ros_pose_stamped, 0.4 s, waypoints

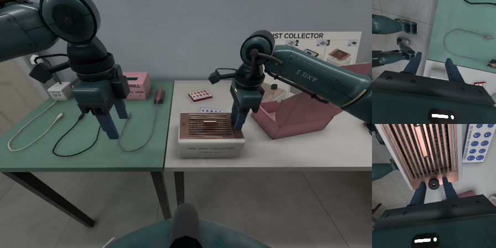R 466 -157 94, 0 0 -100, 100 -1 0, 41. L 378 161 161, 0 0 -100, 100 1 0, 60. Base. Head 0 42. Camera 113 0 399, 74 0 -67, 0 -100 0
right_pose: {position: {x: 0.4664, y: -0.1565, z: 0.0944}, orientation: {x: 0.709, y: 0.705, z: 0.000, w: 0.002}}
right_gripper: {position: 0.0413}
left_pose: {position: {x: 0.3784, y: 0.1613, z: 0.1613}, orientation: {x: 0.704, y: 0.710, z: 0.001, w: 0.001}}
left_gripper: {position: 0.0602}
base: {forward: 0.0000, left: 0.0000, turn_left: 0.000}
head: {pan: 0.000, tilt: 0.734}

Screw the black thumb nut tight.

right_pose: {position: {x: 0.4664, y: -0.1566, z: 0.0944}, orientation: {x: 0.711, y: 0.703, z: 0.000, w: 0.002}}
right_gripper: {position: 0.0373}
left_pose: {position: {x: 0.3784, y: 0.1613, z: 0.1613}, orientation: {x: 0.705, y: 0.710, z: 0.000, w: 0.000}}
base: {forward: 0.0000, left: 0.0001, turn_left: 0.000}
head: {pan: 0.001, tilt: 0.734}
